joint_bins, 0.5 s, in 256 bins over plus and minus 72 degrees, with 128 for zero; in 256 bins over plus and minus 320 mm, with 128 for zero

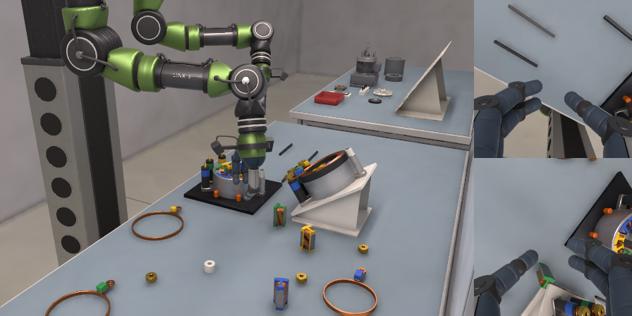R joints -3 -5 92 -20 -79 -115, 420 -205 916, -18 26 -95, -47 82 32, 34, tips 0 -26 145, 12 25 146, -12 25 147. L joints 22 -14 105 40 -96 83, 362 259 951, 0 0 -100, 22 -98 0, 26, tips 0 22 146, 12 -21 147, -12 -21 147. Torso joints 841. Base. Camera 623 -1099 1365, -22 90 -38, 97 24 0

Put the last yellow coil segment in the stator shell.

145 134 123 140 135 92 69 128 128 128 128 128 128 128 128 128 128 128 128 128 128 128 52 128 128 128 128 128 128 128 128 128 128 128 128 128
